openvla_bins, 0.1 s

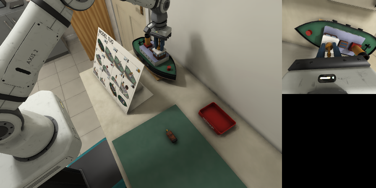R 101 -257 771, 10 56 82, -78 -46 41, 25. Base. Camera 675, -10 -56 -82

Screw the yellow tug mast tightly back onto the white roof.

128 128 128 132 151 162 39 128 128 128
